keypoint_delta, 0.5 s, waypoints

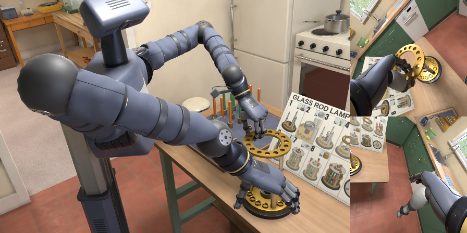R 142 552 541, 0 100 0, 100 0 -3, 96, tips 15 -12 123, 21 106 124, 4 106 125, -13 107 122, -28 104 102. L 204 651 971, 2 100 3, -58 -2 82, 24, tips 16 -28 124, 24 -67 125, 7 -66 126, -11 -42 56, -22 -42 51. Base. Camera 892, -5 49 87, 99 11 0

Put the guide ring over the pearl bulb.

R500500499 L508515477513500488490500508t502468487i498518494m499518492r500500500l500500500 B500500500
